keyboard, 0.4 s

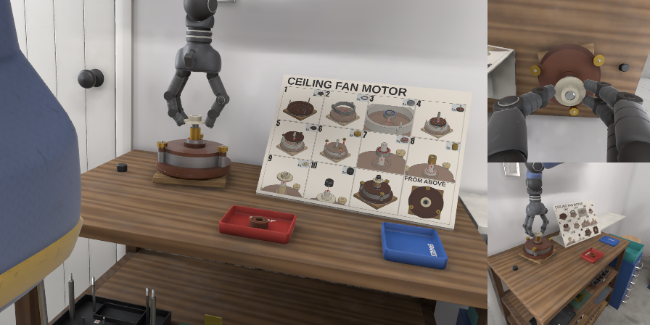R -103 200 1120, 0 100 0, -97 0 24, 48, tips 0 -35 176, 15 35 178, -15 36 178. Base. Camera 350, 2 26 96, 100 -7 0

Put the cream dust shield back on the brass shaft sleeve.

> f9 x15
